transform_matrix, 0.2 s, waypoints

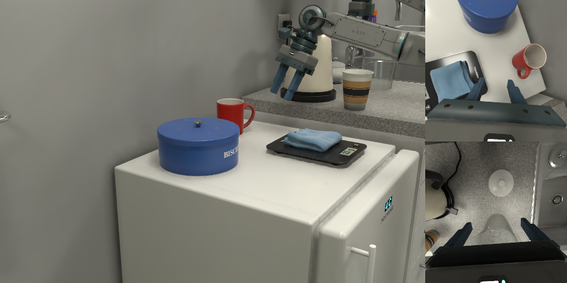R 755 -240 236, 0 0 -100, 0 -100 0, 110. L 763 316 134, 27 30 -91, 90 -40 14, 51. Camera 160 1497 425, 55 -78 -31, -82 -58 -1
right matrix: 1.000 0.000 -0.002 0.755 0.000 -1.000 -0.001 -0.240 -0.002 0.001 -1.000 0.236; gripper: 0.110
left matrix: 0.328 0.904 0.274 0.763 0.864 -0.404 0.299 0.316 0.381 0.139 -0.914 0.134; gripper: 0.051

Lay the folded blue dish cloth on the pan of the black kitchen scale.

right matrix: 1.000 -0.001 -0.001 0.755 -0.001 -1.000 -0.001 -0.240 -0.001 0.001 -1.000 0.236
left matrix: 0.227 0.960 0.162 0.740 0.943 -0.258 0.212 0.317 0.245 0.105 -0.964 0.128; gripper: 0.044
